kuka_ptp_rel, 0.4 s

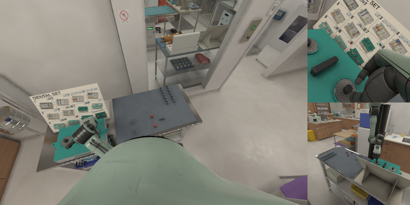R joints -51 3 120 -16 -87 21, 425 362 973, 5 2 -100, 90 43 5, 10, tips 21 36 148, 22 75 150, 8 55 76, -13 52 67. Torso joints 730. Base. Camera 102 -7 1699, 57 -6 -82, -11 -99 0

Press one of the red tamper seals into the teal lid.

PTP_REL {A1 13.33, A2 -5.36, A3 6.96, A4 8.19, A5 0.61, A6 -11.16}
GRIP(16.6)
SET_thumb({thumb_x -0.5, thumb_y -1.6, thumb_z 0.2})
SET_index({index_x -1.7, index_y 3.0, index_z 0.0})
SET_middle({middle_x 0.0, middle_y -1.8, middle_z 9.3})
SET_ring({ring_x 0.0, ring_y -2.0, ring_z 9.4})
